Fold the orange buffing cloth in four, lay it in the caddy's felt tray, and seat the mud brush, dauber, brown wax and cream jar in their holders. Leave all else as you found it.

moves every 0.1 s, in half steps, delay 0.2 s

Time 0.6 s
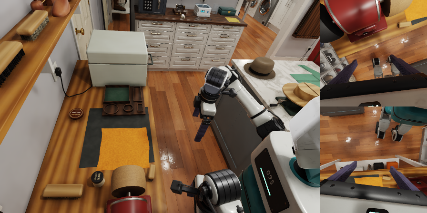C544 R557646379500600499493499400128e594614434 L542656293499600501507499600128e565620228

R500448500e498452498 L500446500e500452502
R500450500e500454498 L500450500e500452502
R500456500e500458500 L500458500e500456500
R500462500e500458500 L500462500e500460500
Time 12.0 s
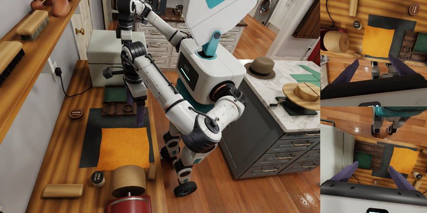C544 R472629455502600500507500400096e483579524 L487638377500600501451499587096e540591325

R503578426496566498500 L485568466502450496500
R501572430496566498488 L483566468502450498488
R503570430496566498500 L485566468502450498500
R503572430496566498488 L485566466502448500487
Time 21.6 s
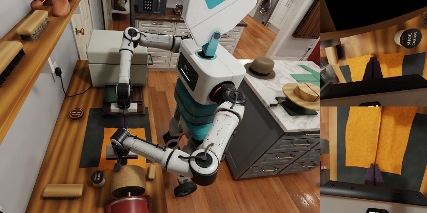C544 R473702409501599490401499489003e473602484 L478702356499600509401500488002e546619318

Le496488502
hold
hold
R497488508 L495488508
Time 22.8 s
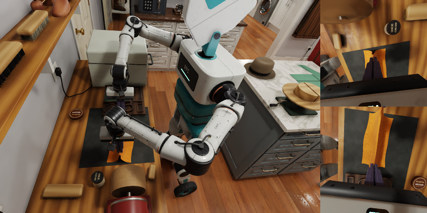C544 R467680420500599489401499489003e474591498 L472681366499600509401500488002e538609323

R501454508 L499452506
R522498502 L522496504
R540544502 L540540506
R550566505 L552564507
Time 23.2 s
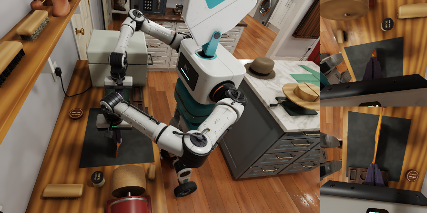C544 R467671423500599489401499489003e476586502 L471671369499600509401500488002e537605324

R556566508 L560566506e533520475
R562564506 L564564506
R564564506 L564562504
R562562508 L562562504
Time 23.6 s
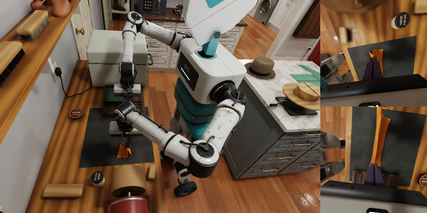C544 R480686424500600490401499489003e474590500 L484686371498600508401499488002e545611318

R558556508 L558558506
R550550507 L550550507
R540542504 L540544504
R528532503e502508480 L530532503
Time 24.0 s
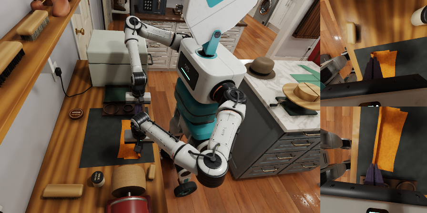C544 R491698425500599490401499489003e473593496 L496698372499600508401500488002e550615315

R518522502500500500506e501504486 L520520502500500500507e509504495
R510510501 L512510499
hold
hold
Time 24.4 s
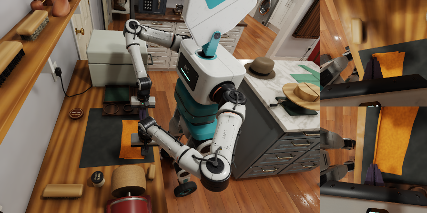C544 R497704426500599490401499489006e473596492 L501703372498600508401499488004e554618314

L498500500500500500497
hold
hold
hold
hold
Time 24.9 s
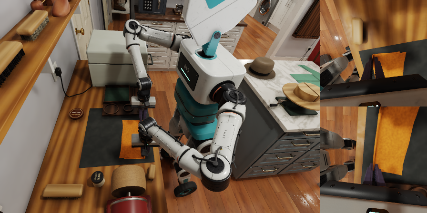C544 R497704426500599490401499489007e473596492 L502704372498600508401499488009e554618314

L500500500500500500506
hold
hold
hold
hold
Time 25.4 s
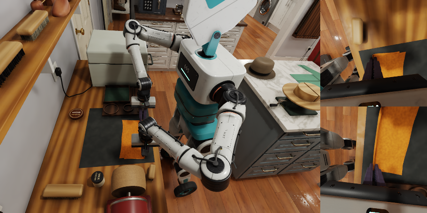C544 R497704426500599490401499489007e473596492 L502704372498600508401499488008e554618314

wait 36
R500500500500500500510 L502500500500500500509
R506500501 L506500501
R510498499 L510494501
R508482499 L508466501500502500500
R504462500500496500513 L500434500498508500507
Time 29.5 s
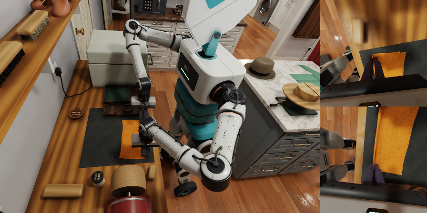C544 R497704426500599490401499489007e473596492 L502704372498600508401499488008e554618313

R500446498502474500500 L498408498492520499500
R497444492502452500504 L493396493486534499507e481448508
R490454479504442500500 L464406476484544500500e470446517
R487470469504440502504 L430428459482548502508
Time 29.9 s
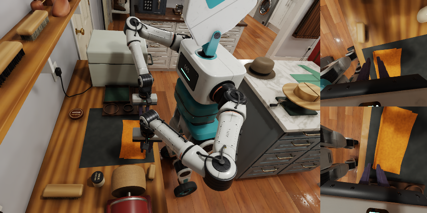C544 R498695426501600491403499476026e474590494 L503688372499600505400499499031e554610314

R486486462504438502500 L403464444481552504500
R484498460504438502503 L390492437481556506507
R484504458504440502500 L390504437481558508500
R484504458502440502504e504514458 L392504437481558512507e470494519
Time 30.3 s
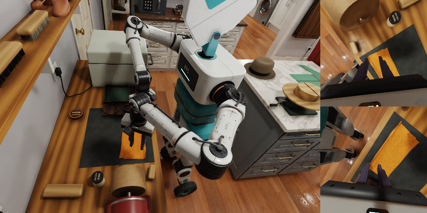C544 R495689419503600495424499435033e475593488 L486675363496600493407499536046e545605319

R486504460502440502500 L391504439480558516500
R484504460502440504504 L389500439482558518508
R480506456500438504500 L390502437486558519500
R478506454500440504504 L388502435488556521507
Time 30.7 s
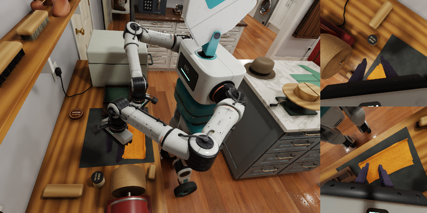C544 R492690412504600498455500411036e475595480 L466676351485598484427499568053e540604322

R480504454500444504500 L390502435490554521500e489518507
R482504458500450504500 L394498435492552521506e485516511
R488502475500470504500 L403502440494546520500e478524516
L415510449496538516504e471530525
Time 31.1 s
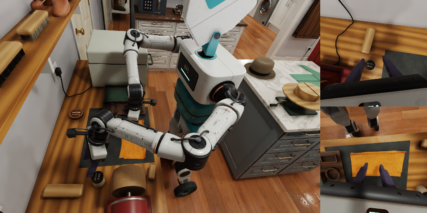C544 R488691402502600500498500400044e477600472 L442676338466593487462499592068e537608324

L433530461497528514500e471534527
R500500500498500500500 L452546473497520512500
L474550483499512508500
L489544491
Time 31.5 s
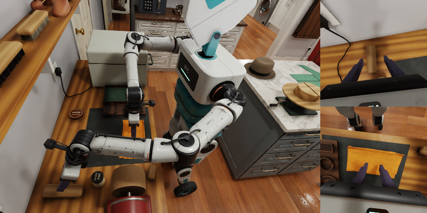C544 R486691399500600500511500401044e478601469 L423679327453588497492499600078e529615331

L496526496
R500500500
hold
hold
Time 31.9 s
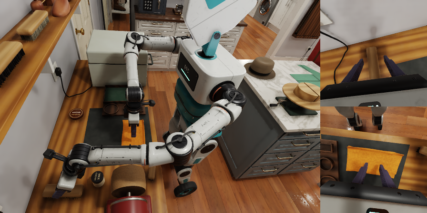C544 R486692399500600499512499401044e478601469 L421686325451587499496499600078e528619332

R496522500499500510500
R494544501498502518500
R496550502498502516500
R498546502499500512500
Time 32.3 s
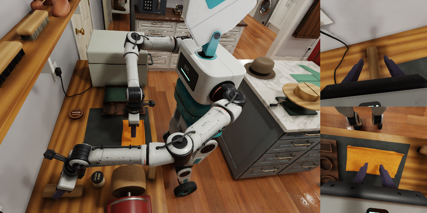C544 R486695399496600499512499401044e479602468 L421686325451587499496499600078e528619332

R500538502
R500528500500500502492
R500514500
R502506500500500500490
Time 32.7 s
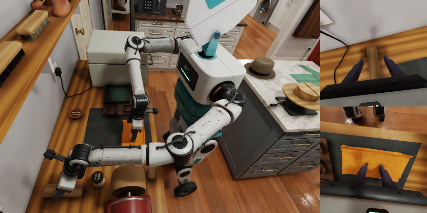C544 R485703399489599498511500401044e479605466 L421686325451587499496499600078e528619332

hold
R500506502
R500506502500500500490
R502506502500500500490
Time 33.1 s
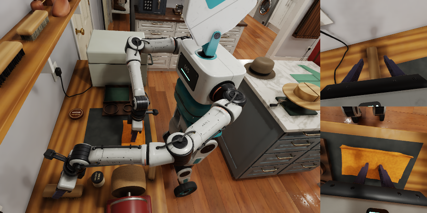C544 R485704399488599498511499401035e479605465 L421686325451587499496499600078e528619332

R500508502500500500490
R500508502500500498490
R500508502500500498492
R500508502502500500493
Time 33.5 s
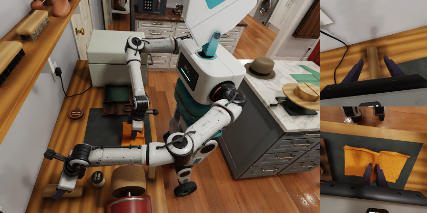C544 R485704399488599498511499401015e479605465 L421686325451587499496499600078e528619332

hold
hold
hold
hold
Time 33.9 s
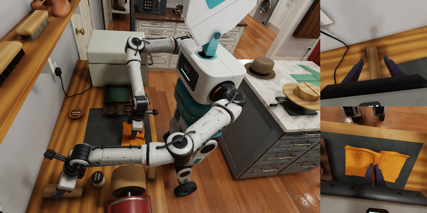C544 R485704399488599498511500401009e479605465 L421686325451587499496499600078e528619332

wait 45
R500506502
R500502502
R500494502
R500486502
R500472502
R500466500
R500478498
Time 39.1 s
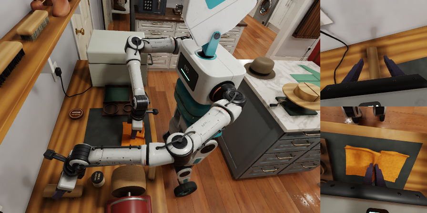C544 R485703399488599498511500401008e479604466 L421687325451587499496499600078e528619332

hold
R500500500
hold
R500494500
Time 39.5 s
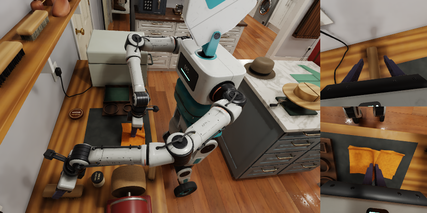C544 R485698399488599498511500401008e479602467 L421686325451587499496499600078e528619332

R500474500e502480504
R500450500e503466506
R502426498e503460514
R500410498e504454517
R496398504e508446521
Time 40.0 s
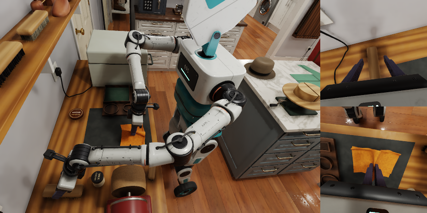C544 R485693399488599498511500401008e479598467 L421686325451587499496499600078e528619332

R491392513500504498500
R470408537500520498500
R448432563500538500500
R432466580500550500500
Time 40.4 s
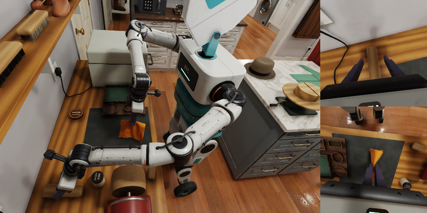C544 R484671400488599498510499401008e481587472 L421687325451587499496499600078e528619332

R425490585502556500500
R423502587502558500500e492494563
R421500587500562500500e496494562
R423500589500564500500
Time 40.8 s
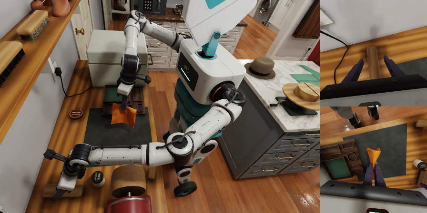C544 R471662416489599502476499403008e478582487 L421686325451587499496499600078e528619332

R421500589502564500500
R419500588502564500495
R421502589502562500500
R423504589500560502500
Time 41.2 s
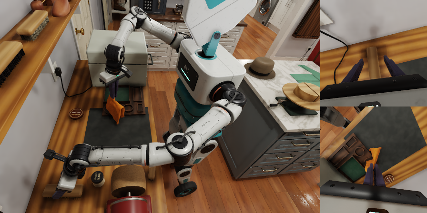C544 R454662435491599507434499425006e477582501 L421686325451587499496499600078e528619332

R427504589500556502500e500506536
R441506587502548500500
R456506582502538500500
R473508574500528502500
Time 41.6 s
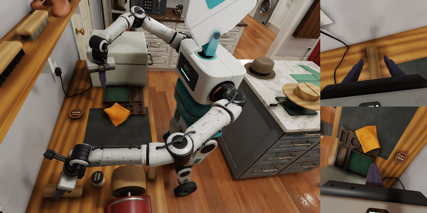C544 R437662454495599510407500462000e477585510 L421686325451587499496499600078e528619332

R486508565500518502500
R493508552
R498510538502502500500 L500500500
R516524522
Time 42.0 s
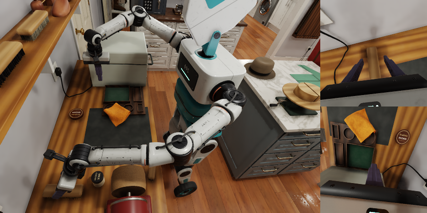C544 R430664470498599511401499484000e479587520 L421686325451587499496499600078e528619332

R535538510
R552550507
R563556508e511508531
R567560509e511508531
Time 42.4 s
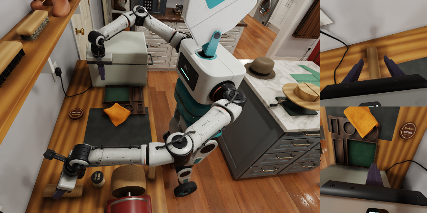C544 R434669476498599512401499485000e480588526 L421686325451587499496499600078e528619332

R567560509e509514529
R564564506e503536528
R558564506e501542526
R550558505e500528516
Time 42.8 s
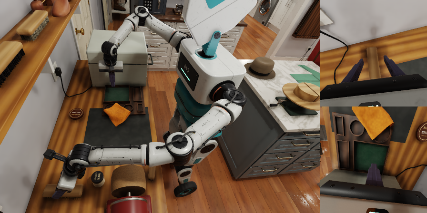C544 R450684478497599512401499485000e482593534 L421686325451587499496499600078e528619332

R542550504
R534538503
R524528502
R512516501e501514508
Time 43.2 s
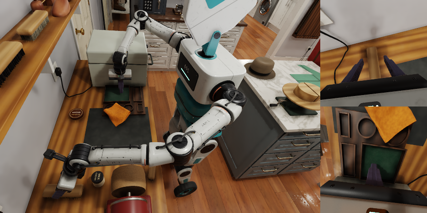C544 R459695479497599512401499485000e482598536 L421686325451587499496499600078e528619332

hold
R500500500
hold
R500496500
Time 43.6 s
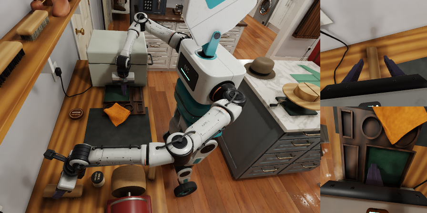C544 R462699479498599512401499485000e482600537 L421686325451587499496499600078e528619332

R500476500
R498454498500498500514
R499436486500484500509
R499430468498468500518
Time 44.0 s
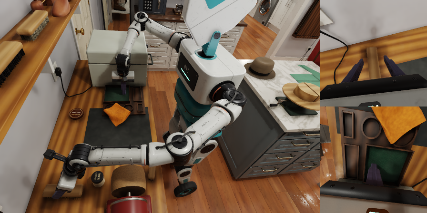C544 R462694479497599512401499485000e483598538 L421686325451587499496499600078e528619332

R501448434498454500500
R501472404500446498527
R500490394500444498500e465486408
R502498400498448500534e472492415
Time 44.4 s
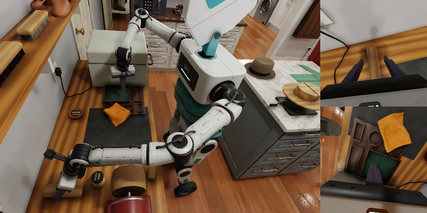C544 R462682466494599510411499454000e480594529 L421686325451587499496499600078e528619332

R503500412498456500500e479498428
R503502426498462500504
R500504438498472500500
R499502450498480500500
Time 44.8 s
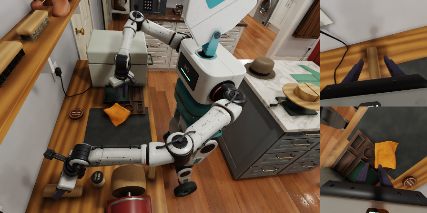C544 R463682447492599507432500427038e475593512 L421686325451587499496499600078e528619332

R501500472
R499498490498496500500
hold
hold
